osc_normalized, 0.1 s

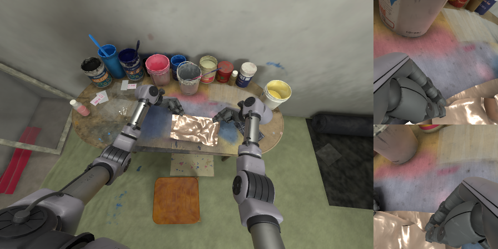R 594 39 559, -57 64 -52, 80 29 -53, 0, tips 14 41 126, 21 50 125, 5 50 126, -12 43 56, -28 40 51. L 567 219 536, -26 -82 -51, -88 -1 47, 0, tips 14 -41 125, 21 -51 126, 5 -47 125, -11 -40 60, -27 -38 54. Base. Camera 215 25 1248, 38 18 -91, 42 -91 0

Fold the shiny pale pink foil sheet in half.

[0.008, 0.001, 0.005, 0.000, 0.000, 0.000, 1.00, 0.000, 0.000, 0.000, 0.000, 0.000, 0.000, 0.000, 0.000, 0.000, 0.000, 0.000, 0.000, 0.000, 0.000, 0.000, -0.004, 0.027, 0.011, 0.001, 0.001, 0.014, 1.00, 0.000, 0.000, 0.000, 0.000, 0.000, 0.000, 0.000, 0.000, 0.000, 0.000, 0.000, -0.006, 0.000, 0.000, 0.000, 0.000, 0.000, 0.000]
